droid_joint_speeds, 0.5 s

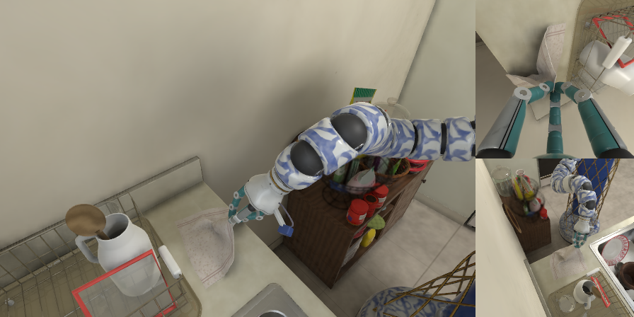R joints -39 10 30 29 39 -36 42, 807 51 1064, 62 2 -79, 78 12 61, 0, tips 0 -9 148, 5 4 148, -5 4 148. Torso joints 669. Camera 733 441 1573, 12 -76 -64, -99 -12 -4

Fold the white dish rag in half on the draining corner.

[-0.06, 0.01, 0.01, -0.04, 0.05, 0.02, -0.22, 0.70, 0.000, 0.000, 0.000, 0.000, 0.000, 0.000, 0.000, 0.000, 0.000, 0.000]
